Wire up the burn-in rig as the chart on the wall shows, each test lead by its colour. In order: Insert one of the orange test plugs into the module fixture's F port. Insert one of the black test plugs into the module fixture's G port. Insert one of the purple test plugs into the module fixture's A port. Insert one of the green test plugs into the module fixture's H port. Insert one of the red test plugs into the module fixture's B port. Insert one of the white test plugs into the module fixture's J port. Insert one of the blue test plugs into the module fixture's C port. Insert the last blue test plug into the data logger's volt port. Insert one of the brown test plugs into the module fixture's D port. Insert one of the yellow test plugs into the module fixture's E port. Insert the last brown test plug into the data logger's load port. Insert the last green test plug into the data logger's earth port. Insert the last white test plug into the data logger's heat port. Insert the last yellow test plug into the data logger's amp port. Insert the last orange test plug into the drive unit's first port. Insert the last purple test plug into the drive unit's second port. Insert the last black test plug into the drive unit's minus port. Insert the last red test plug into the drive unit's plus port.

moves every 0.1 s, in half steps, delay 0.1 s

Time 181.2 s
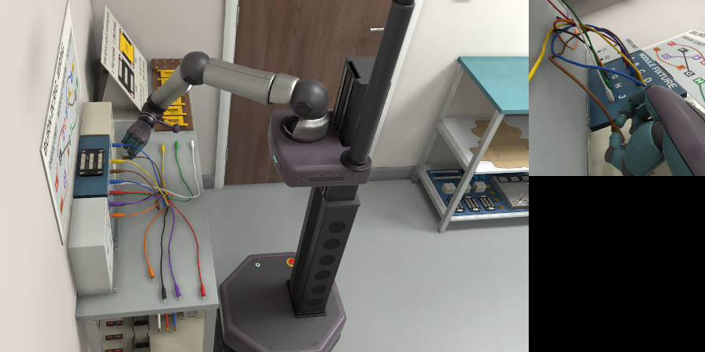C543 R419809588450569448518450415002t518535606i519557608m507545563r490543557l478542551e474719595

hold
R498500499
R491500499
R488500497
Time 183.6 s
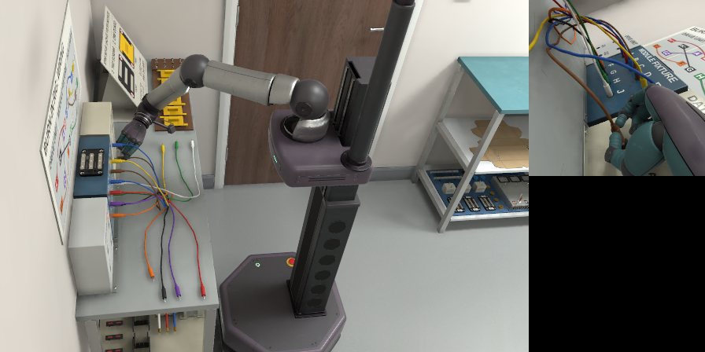C543 R415809587450569448518450416002t518535606i519557608m507545563r490543557l479541552e474722595

R491498496t501515492i502486492l500501499
R489498498t501517490i503485490m500500499
R489498498t501519489i503483489
Rt501520487i503481487
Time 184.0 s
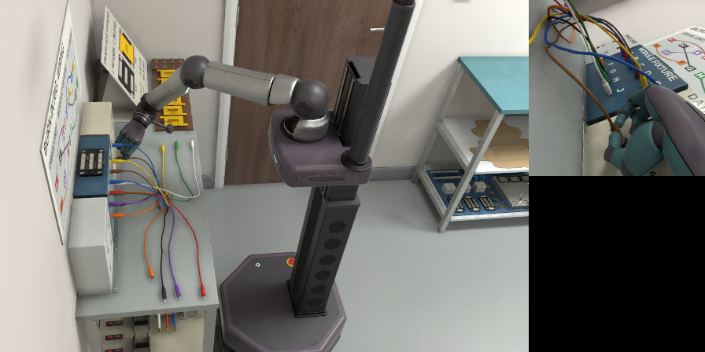C543 R414810586450569448518450416001t519535606i520557608m507545563r490543556l478542551e475723595

Rt502520487
R495498497
hold
hold
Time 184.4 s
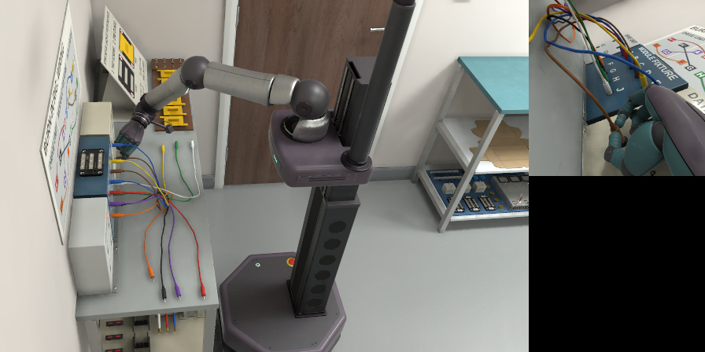C543 R413810586450569448518449416001t519535606i519557608m507545562r490543556l478542551e475723595

R500498500t501511494i502490494
R503498499t499500500i500499500
R504498501t499498500i499502500
R507498500501502503500t500496501i499504500
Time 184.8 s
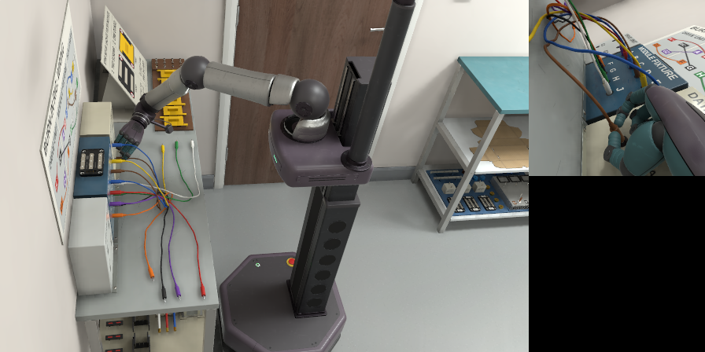C543 R413810586450569448518450416001t519535606i520557608m507545562r490543556l478542551e475723595

R512498500498508513500
R517500499495518526500t500499500i500503500m500500501r500500501l500500501
R522500500494524534500t499500499i499501500m500499505r500499502l500498504
R523500501494526539500m500498507r500498506l500499503
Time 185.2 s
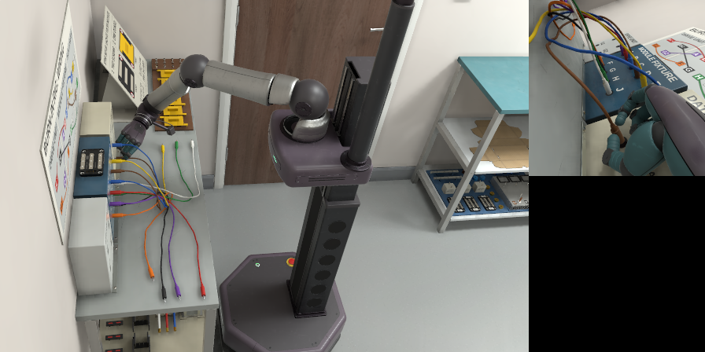C543 R414809586444566449518450415007t519532607i519561608m507545563r490543556l478542551e474721595

R523500501493528541500m500498508r500499504l501498505
R522502500493526541500t499500500m500500506l500500503
R517502499495520530500m500501504r500500502l500500503
R510500499l500500502
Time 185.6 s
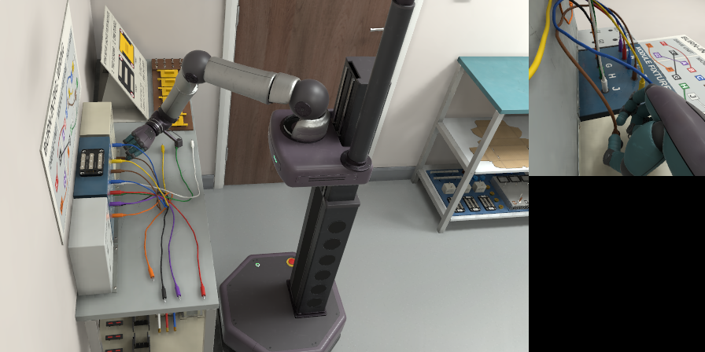C543 R416809587427552456516450415005t518532606i518562608m507543571r490541561l478540556e475720598

Rr500500502
Rr500500502
Rr500500502l501500501
Rm499500501
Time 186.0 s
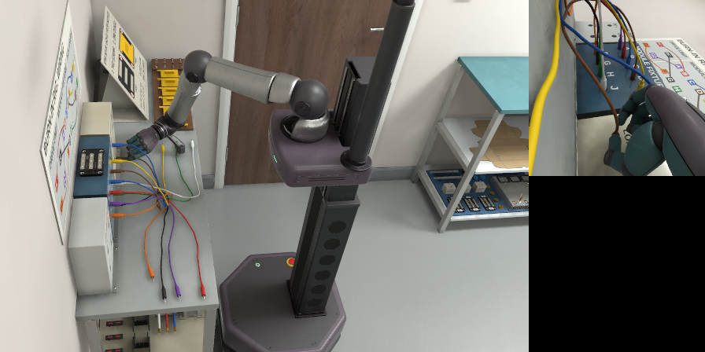C543 R417809587419543460516450415006t518532606i518562608m507544574r490541565l479540559e476720599

Rt500505500i500495500r500499502l501499501
Rl500499501
hold
hold
Rt500498499i500498499
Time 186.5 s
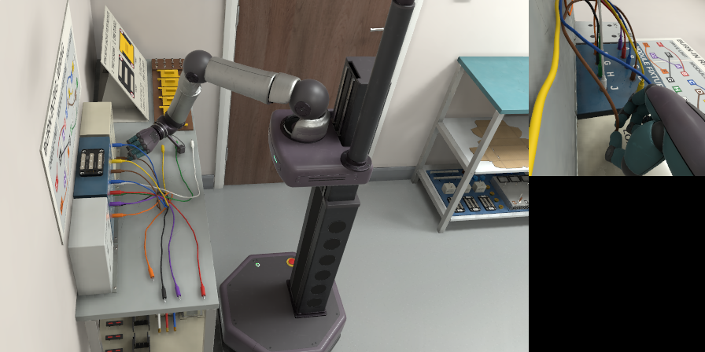C543 R417809587419544460516450415000t518537606i518557608m506544574r490540566l479539560e476720599

Rt501503497i502493496m500500498r500500498l500501498
Rt500500499i500498499m501500500r500500499l501500500
Rt501505498i501495498m500500498r500500498l500500499
Rt501507497i501494497m500500497r500500497l501500497
R497498498l501500497
